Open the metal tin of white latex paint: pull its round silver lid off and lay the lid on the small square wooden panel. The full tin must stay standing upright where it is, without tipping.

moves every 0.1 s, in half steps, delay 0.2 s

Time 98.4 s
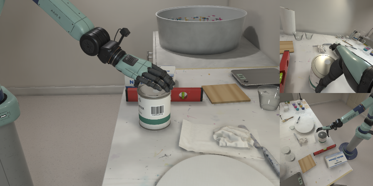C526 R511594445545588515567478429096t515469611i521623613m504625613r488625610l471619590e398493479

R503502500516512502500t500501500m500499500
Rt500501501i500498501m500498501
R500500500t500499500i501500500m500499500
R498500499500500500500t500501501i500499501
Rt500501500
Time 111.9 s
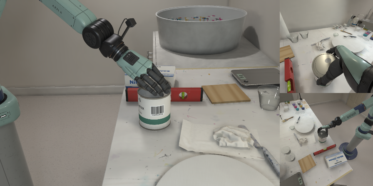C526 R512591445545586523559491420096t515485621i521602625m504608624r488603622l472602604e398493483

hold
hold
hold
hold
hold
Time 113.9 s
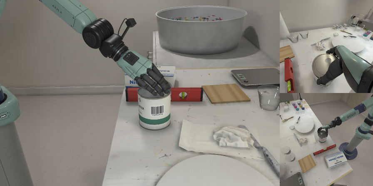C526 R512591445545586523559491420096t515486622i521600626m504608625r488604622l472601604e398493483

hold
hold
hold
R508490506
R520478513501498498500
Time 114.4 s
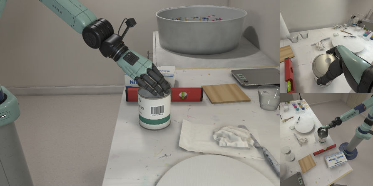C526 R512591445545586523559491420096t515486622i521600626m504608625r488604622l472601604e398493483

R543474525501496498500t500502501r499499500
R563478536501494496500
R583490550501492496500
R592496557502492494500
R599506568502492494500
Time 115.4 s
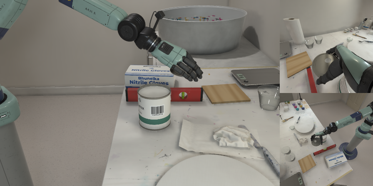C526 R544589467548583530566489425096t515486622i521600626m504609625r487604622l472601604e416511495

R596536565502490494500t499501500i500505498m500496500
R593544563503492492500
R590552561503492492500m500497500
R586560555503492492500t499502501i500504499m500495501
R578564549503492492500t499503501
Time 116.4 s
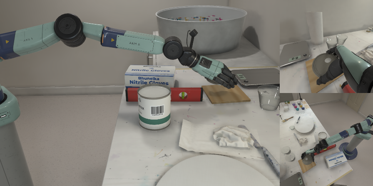C526 R580611490550578538573486433096t515486622i521599626m504609625r488604622l472601604e437560493

R503502500
Rm501494501
hold
hold
hold
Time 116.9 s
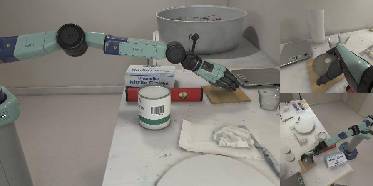C526 R581613491550577539574486434096t514485622i521599626m505609625r488604622l472601604e438564491

hold
hold
hold
hold
hold
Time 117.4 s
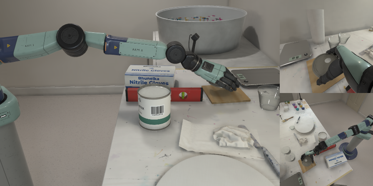C526 R581613491550577539574486434096t514485622i521599626m505609625r488604622l472601604e438564491

hold
hold
hold
Rt501505502m499495501r499499500
hold
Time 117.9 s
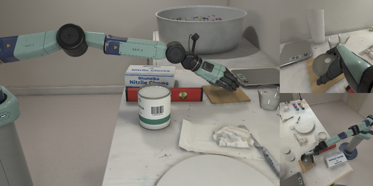C526 R581613491550577539574486434096t514485622i521599626m505609625r488604622l472601604e438564491

hold
hold
hold
hold
Rt499505501m501495500r501499500
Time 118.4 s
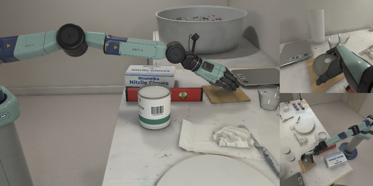C526 R581613491550577539574486434096t516484622i521599626m503609625r487604622l472601604e438564491

hold
hold
hold
R500512500
R501526498
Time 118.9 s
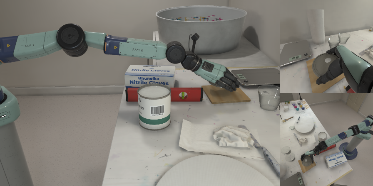C526 R581613491550577539574486434096t516487622i521599626m504609625r488604621l472601604e438564491

R501532498
R501530498t499502501i500505499
R501526498
R500520497
R500512497t499505501m501494501
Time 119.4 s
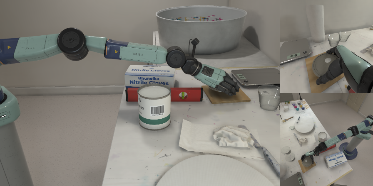C526 R581618491550577539574486434096t515484622i521602625m504609625r488604621l472601604e438569490

Rt499504501m500496501
Rt500501500m500499500
Rt500498499m500501499r500501500l500501499
Rt500496498i500503499m500504498r500503500l500503498
Rl500502499
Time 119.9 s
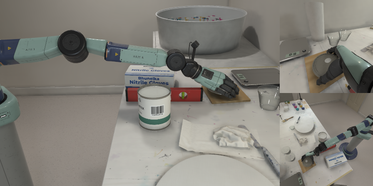C526 R581620491550577539574486434096t515484621i521604625m504609624r488604621l472601604e438570489

Rt500499499i500504498m500501499r500505499l500502499
Rt500499499i500506496m500501499r500507497l500505497
Rr500506497l500506496
Rt500497498i500507496m500504497r500506496l500508495
Rr500504497l500506496
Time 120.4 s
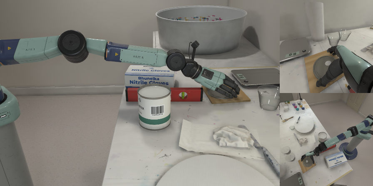C526 R581620491550577539574486434096t515481619i521611621m504613622r488613619l472608600e438570489

hold
hold
Rt500498499i500506496m500506496r500506496l499506495
Rt499493496i500507495m500507495r500507495l499506494
Rt500493496
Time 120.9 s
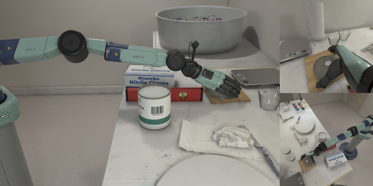C526 R581620491550577539574486434096t515478617i521617617m504618618r488619615l472615594e438570489

Rt497495497
Rt501498498l500501499
hold
Rl500500501
hold
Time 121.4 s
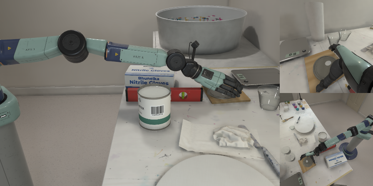C526 R581620491550577539574486434096t515471613i521621614m504622615r488623611l471619590e438570489

Rl500501500
hold
hold
hold
Rl500501499
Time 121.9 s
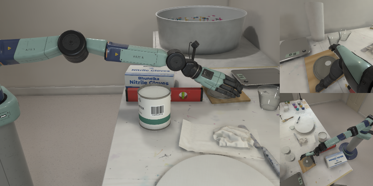C526 R581620491550577539574486434096t515471613i521621614m504622615r488623611l471618591e438570489

hold
hold
hold
hold
hold
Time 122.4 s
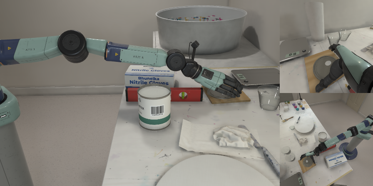C526 R581620491550577539574486434096t515471613i521621614m504622615r488623611l471619591e438570489

hold
hold
R497478500
R494454501
R490426500
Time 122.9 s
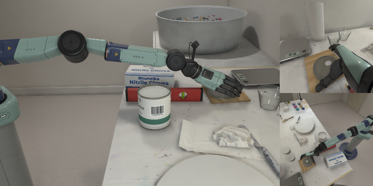C526 R581619491550577539574486434096t515471613i521621614m504622615r488623611l471619591e438569490

R481412498
R470404497
R457402497
R444406498
R440410497
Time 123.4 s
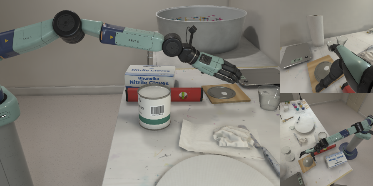C526 R576601490550577539574486434096t515471613i521621614m504622615r488623611l471619591e434547495

R441426498
R448444499
R467468500
R484484501
hold
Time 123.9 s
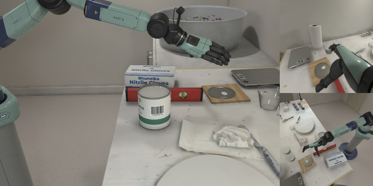C526 R564585490550577539574486434096t515471613i521621614m504622615r488623611l471619591e425525498

hold
hold
hold
hold
hold
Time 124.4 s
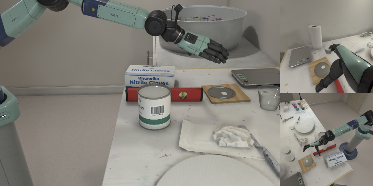C526 R564585490550577539574486434096t515471613i521621614m504622615r488623611l471619591e424524498

hold
hold
hold
hold
hold
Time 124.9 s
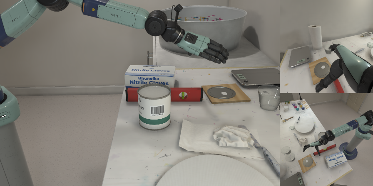C526 R564585490550577539574486434096t515471613i521621614m504622615r488623611l471619591e424524498

hold
hold
hold
hold
hold
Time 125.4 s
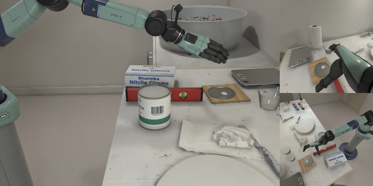C526 R564585490550577539574486434096t515471613i521621614m504622615r488623611l471619591e424524498

hold
hold
hold
hold
hold
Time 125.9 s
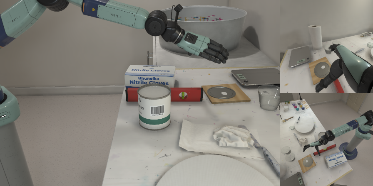C526 R564585490550577539574486434096t515471613i521621614m504622615r488623611l471619591e424524498

hold
hold
hold
hold
hold
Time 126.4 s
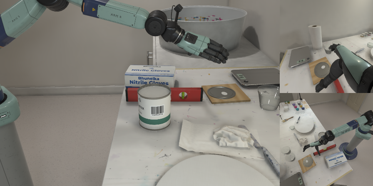C526 R564585490550577539574486434096t515471613i521621614m504622615r488623611l471619591e424524498

hold
hold
hold
hold
hold
